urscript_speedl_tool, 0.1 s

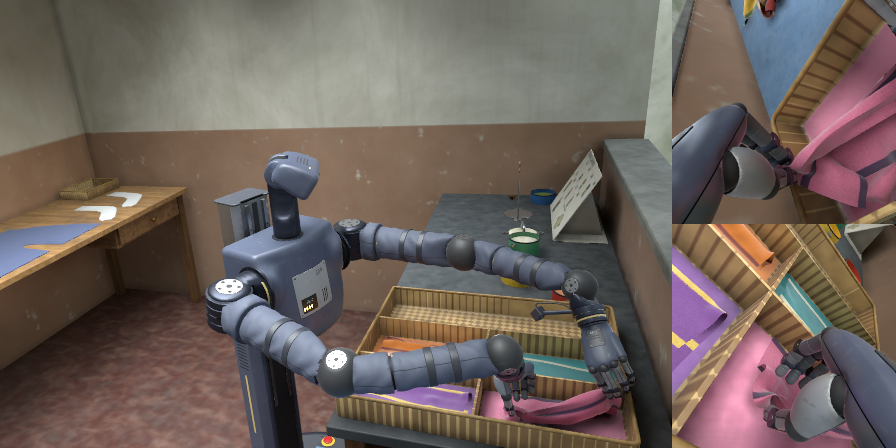R 315 796 959, 16 99 -3, 32 -2 95, 32, tips 15 23 125, 21 71 125, 4 70 126, -13 71 122, -28 73 109. L 508 753 920, 39 91 -16, 35 1 94, 0, tips 13 -39 125, 21 -50 125, 4 -50 126, -13 -47 122, -27 -49 109. Base. Camera 1630, -3 34 94, 100 8 0

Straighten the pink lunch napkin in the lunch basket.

speedl(in_tool([-0.001, -0.007, 0.043, 0.05, -0.03, -0.02]), a=5) # right
rq_move(169) # right
set_thumb([0.000, 0.000, 0.000]) # right
set_index([0.000, 0.000, 0.000]) # right
set_middle([0.000, 0.000, 0.000]) # right
set_ring([0.000, 0.000, 0.000]) # right
set_little([0.000, 0.000, 0.000]) # right
speedl(in_tool([0.000, 0.000, 0.000, 0.00, 0.00, 0.00]), a=5) # left
rq_move(255) # left
set_thumb([0.000, 0.000, 0.000]) # left
set_index([0.000, 0.000, 0.000]) # left
set_middle([0.000, 0.000, 0.000]) # left
set_ring([0.000, 0.000, 0.000]) # left
set_little([0.000, 0.000, 0.000]) # left
set_base([0.000, 0.000, 0.00])
